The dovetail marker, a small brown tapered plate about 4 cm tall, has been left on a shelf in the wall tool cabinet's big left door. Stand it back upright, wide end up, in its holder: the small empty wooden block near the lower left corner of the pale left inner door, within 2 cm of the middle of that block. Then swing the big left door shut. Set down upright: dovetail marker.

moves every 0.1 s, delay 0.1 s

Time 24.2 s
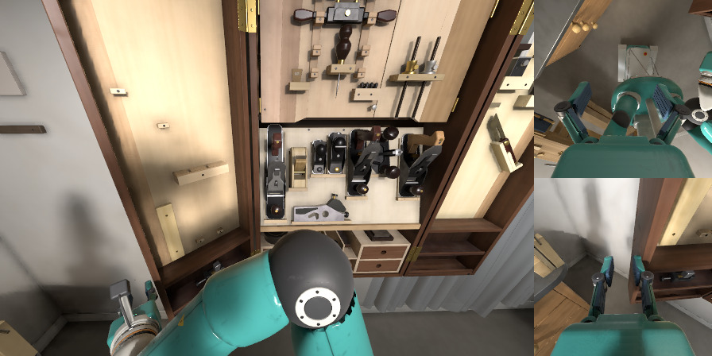C524 R420609319447531579582495557025e510545284 L400578253500600500569500572096e434545194

R473521530501518494500
R477520536501518494500
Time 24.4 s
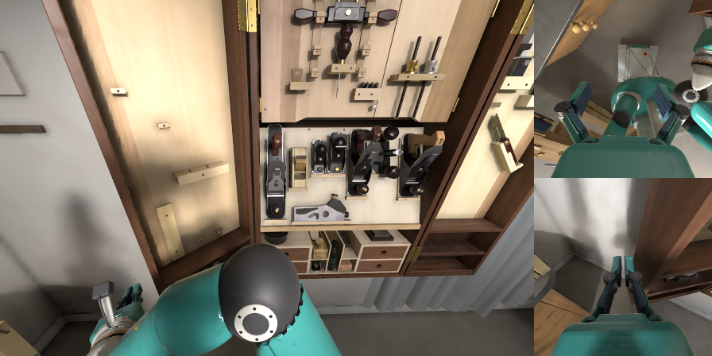C525 R413615324460533586589491545000e496550283 L400578253500600500569500572096e434545194

R479520538500518495500
R482519538500518495500
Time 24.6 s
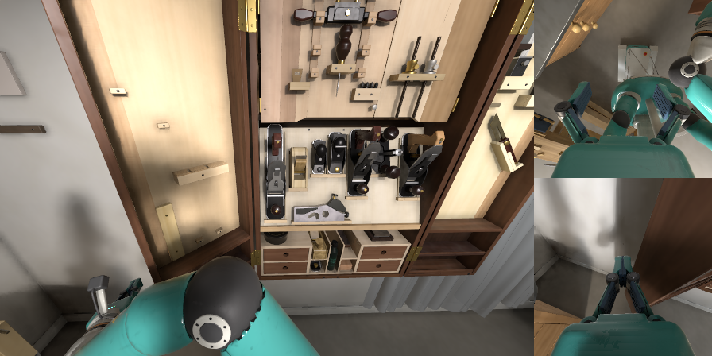C525 R408619332474534590594486532000e485557285 L400578253500600500569500572096e434545194

R485517536500518495500
R490517533499518496500
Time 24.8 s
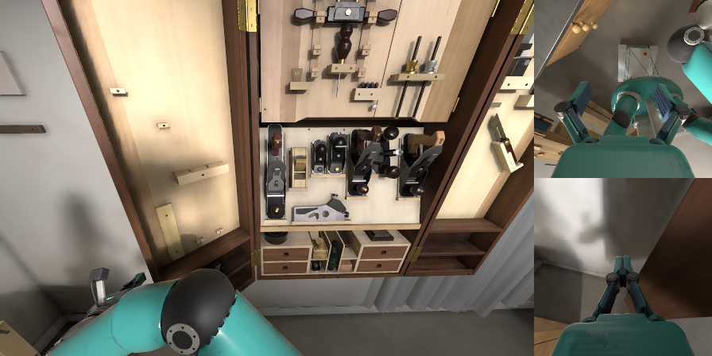C525 R404624340488535593597482519000e476566287 L400578253500600500569500572096e434545194

R496517529499518496500
R506517522498517496500
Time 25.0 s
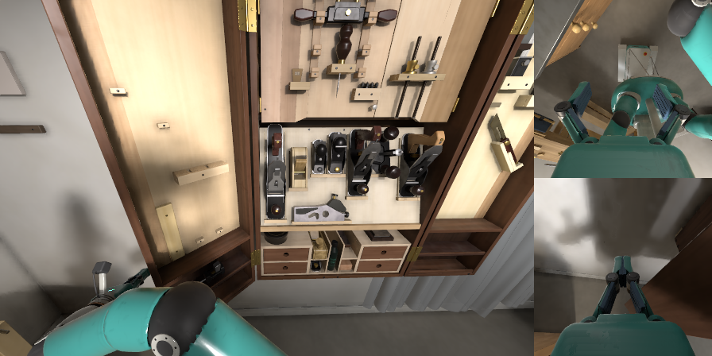C525 R402628347503537593598479505000e469576289 L400578253500600500569500572096e434545194

R515516512496517496500
R522512496494514496500
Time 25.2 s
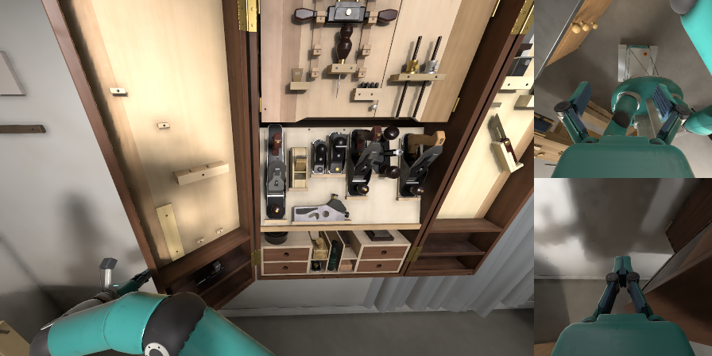C525 R404633351516539591597476493000e463585290 L400578253500600500569500572096e434545194

R527509482492509496500
R526504470490503498500
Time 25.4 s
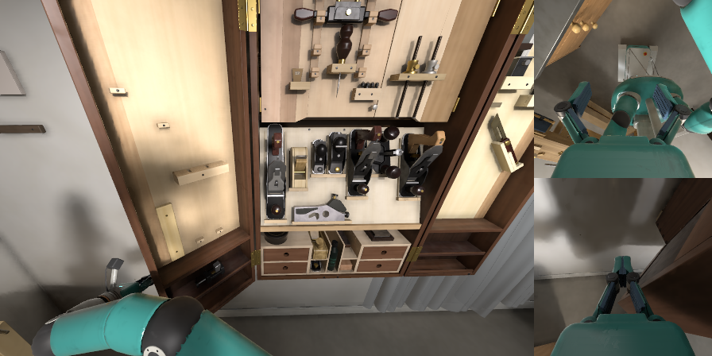C525 R410636349526543586595472485000e462588290 L400578253500600500569500572096e434545194

R524500463489498500500
R528497460490492502500
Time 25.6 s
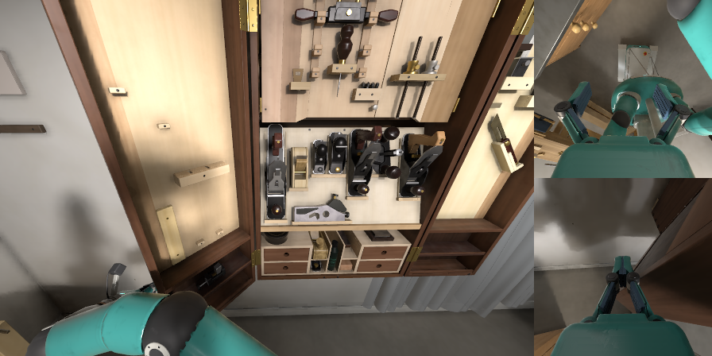C525 R415637342527549583594470487000e465583289 L400578253500600500569500572096e435545194

R531492457492489503500
R535486458495488503500
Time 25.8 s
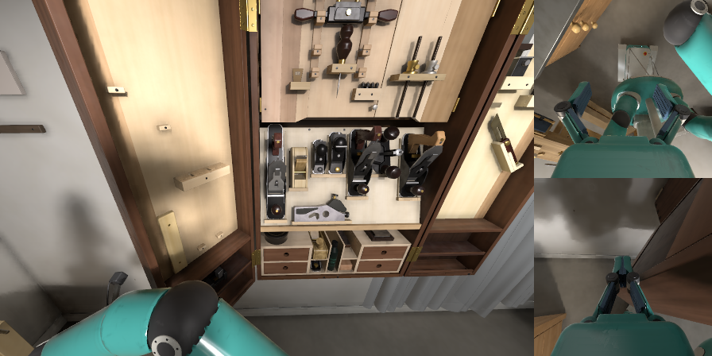C525 R420637333520555581596471496000e470573287 L400578253500600500569500572096e434545194

R536480461499489503500
R539477465502494501500
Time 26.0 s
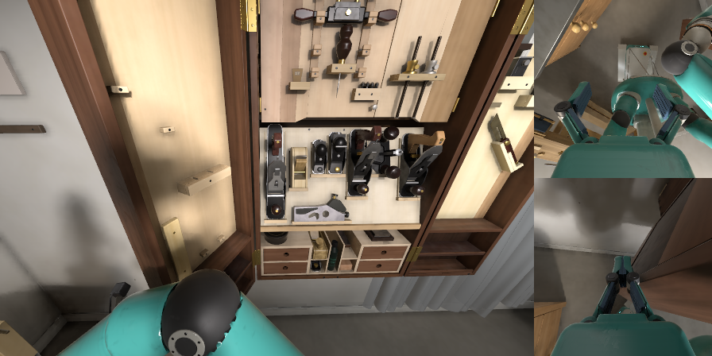C525 R427633324511557581596473506000e479563284 L400578253500600500569500572096e434545194

R541477468504499499500
R544477472506505497500
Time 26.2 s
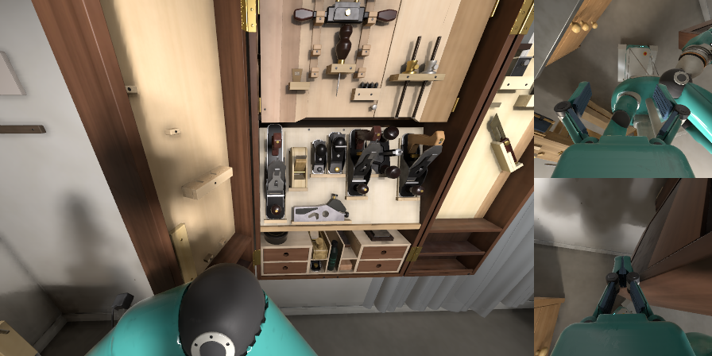C525 R436629316508555583596473508000e486555281 L400578253500600500569500572096e434545194

R546477475506510495500
R548477479504512494500
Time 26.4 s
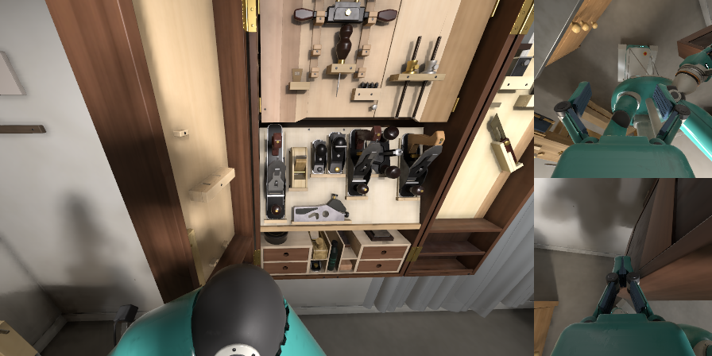C525 R445624310513551585596471502000e492551277 L400578253500600500569500572096e434545194

R550476482502514494500
R551475486500515494500
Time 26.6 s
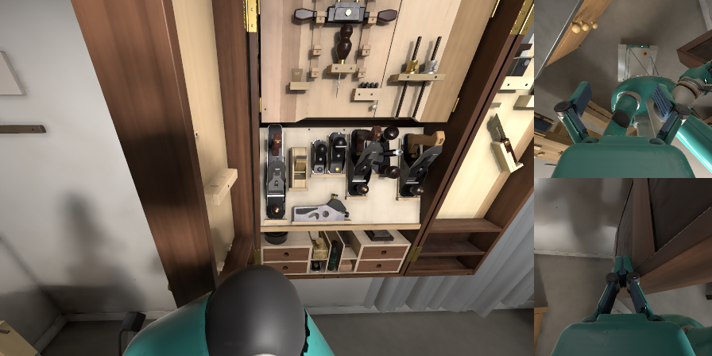C525 R456619306523548585594467493000e496549274 L400578253500600500569500572096e434545194

R551475489500515495500
R552476492500515494500
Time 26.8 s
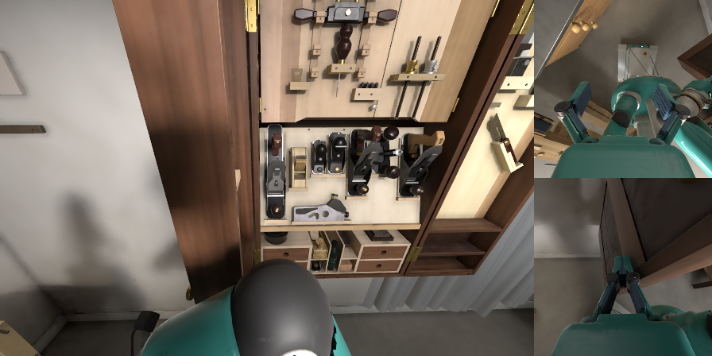C525 R467614303534547581591463483000e501546274 L400578253500600500569500572096e434545194

R553477496499514494500
R553479501499513494500
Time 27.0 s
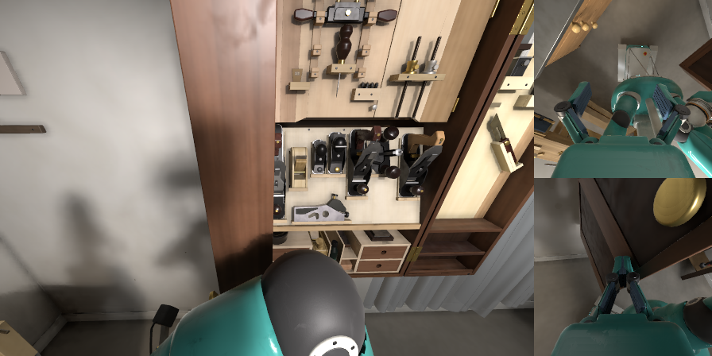C525 R478609301545545577587459473000e508544275 L400578253500600500569500572096e434545194

R553481506500511495500
R551486514499509497500
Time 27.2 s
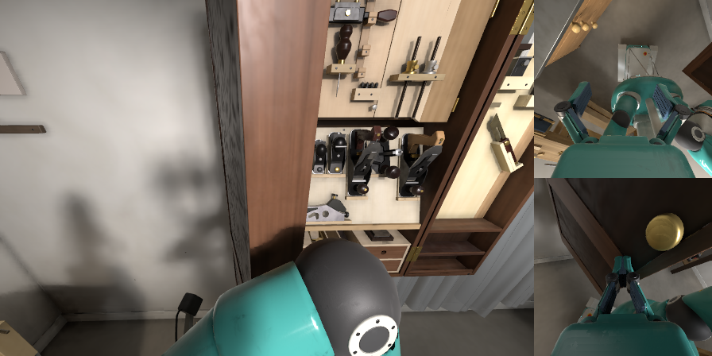C525 R490605302553544572583456466000e516542277 L400578253500600500569500572096e434545194

R549492523499508499500
R545495531500508500500
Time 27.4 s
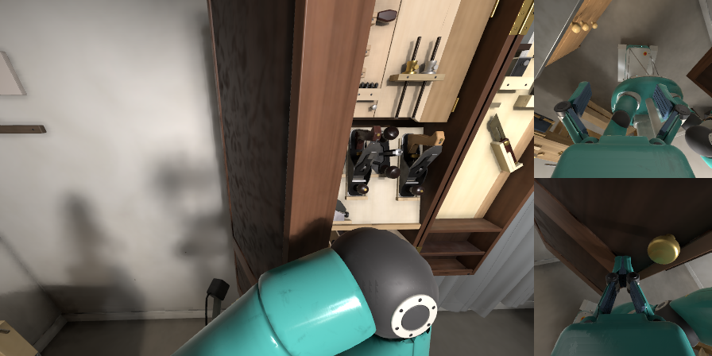C524 R501603306558544568580454461000e526542280 L400578253500600500569500572096e434545195

R540496537501507501500
R536496540502505501500
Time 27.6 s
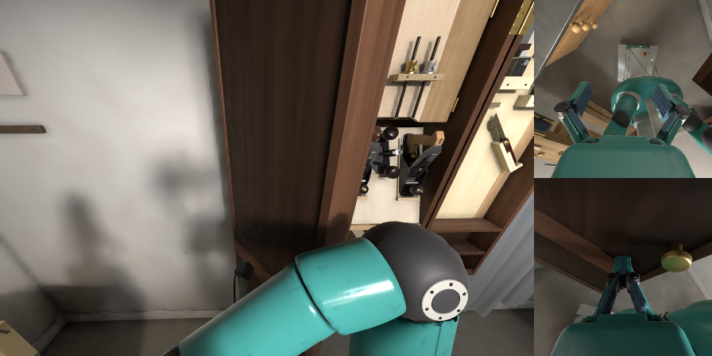C524 R511602313562544565578454457000e535542283 L400578253500600500569500572096e434545194

R534497542504503500500
R530497543505502500500
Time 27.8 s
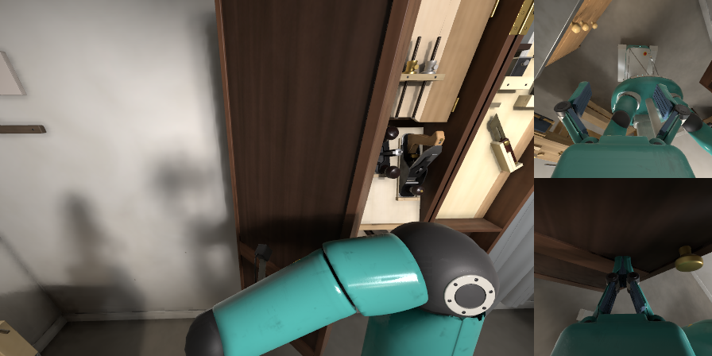C524 R519602322564543563576456453000e544543285 L400578253500600500569500572096e434545194

R525497542505501500500
R520497538505499499500
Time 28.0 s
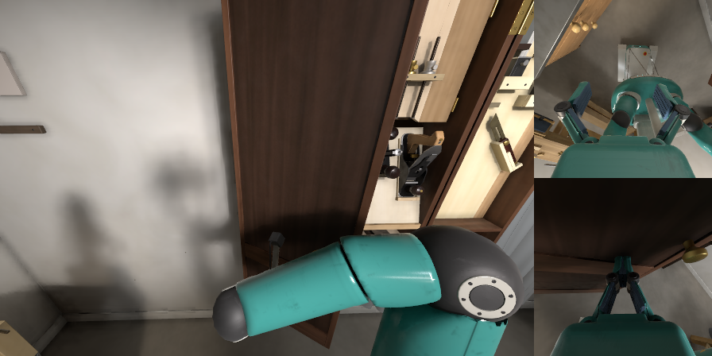C524 R526602331566541563575457450000e550544284 L400578253500600500569500572096e434545195

R517497533505498499500
R514497529505499500500
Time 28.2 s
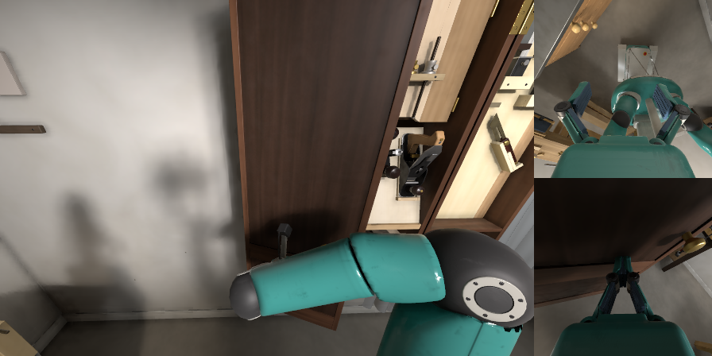C525 R531601339566538565575458449000e552544283 L400578253500600500569500572096e434545194

R511497527504499500500
R508497524503498500500
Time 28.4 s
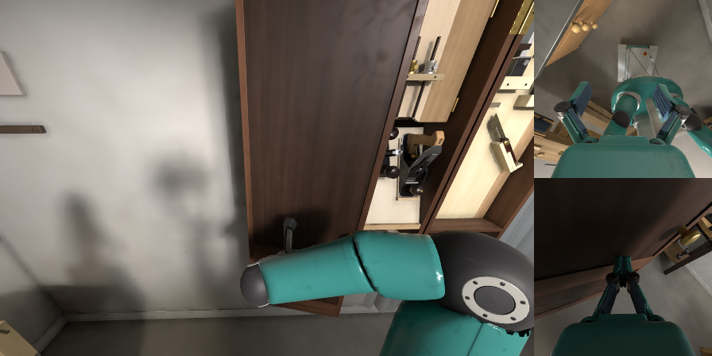C524 R534601345566536566575460447000e553544282 L400578253500600500569500572096e434545194

R506497519502498500500
R504497513
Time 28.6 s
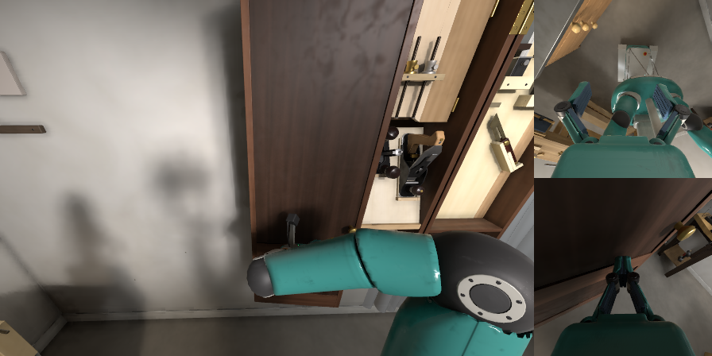C525 R536601349565535567575460447000e554544282 L400578253500600500569500572096e434545194

R502498508501499500500
R501499504501499500500
